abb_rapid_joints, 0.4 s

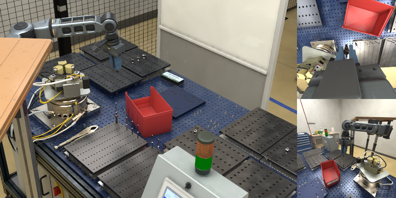R joints 6 98 86 76 89 89 137, 809 -447 302, 11 -10 -99, -64 -77 0, 18. Torso joints 407. Camera -909 -669 1225, 84 4 -54, 5 -100 1
MoveAbsJ [5.6,98.2,86.5,76.5,88.6,88.8,137.2], vmax, fine, tool0;
g_MoveTo 17.9;
Set_torso [406.9];

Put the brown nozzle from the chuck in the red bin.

MoveAbsJ [15.5,94.0,90.5,68.5,94.4,82.1,135.4], vmax, fine, tool0;
g_MoveTo 13.5;
